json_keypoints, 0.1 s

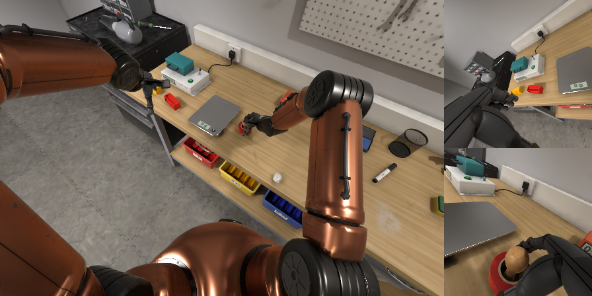R 606 -187 34, 16 47 -87, 94 -33 0, 77, tips 13 -6 104, 20 84 105, 5 84 105, -9 34 55. L 522 140 312, 0 0 -100, -100 0 0, 81, tips 13 10 103, 18 -89 104, 3 -89 105, -11 -90 102. Camera 50 -9 731, 54 -7 -84, -13 -99 0
{"right": {"points": [586.4, -244.0, 138.2, 560.0, -171.4, 34.2, 651.7, -203.5, 34.0], "thumb": [12.8, -5.6, 104.2], "index": [19.7, 84.1, 105.3], "middle": [5.1, 84.1, 105.2], "ring": [-8.6, 33.6, 55.3]}, "left": {"points": [522.3, 139.5, 432.1, 472.1, 139.5, 312.0, 572.7, 139.7, 312.1], "thumb": [12.6, 10.3, 103.3], "index": [17.8, -89.0, 104.3], "middle": [3.4, -89.5, 105.3], "ring": [-10.6, -90.1, 102.1]}}

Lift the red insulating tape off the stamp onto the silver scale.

{"right": {"points": [586.2, -243.1, 136.2, 560.2, -170.7, 32.2, 651.5, -202.8, 32.0], "index": [19.8, 83.9, 105.3], "middle": [5.2, 83.9, 105.3], "ring": [-8.6, 33.6, 55.2]}, "left": {"points": [522.1, 139.5, 432.1, 472.0, 139.5, 312.1, 572.6, 139.6, 312.2]}}
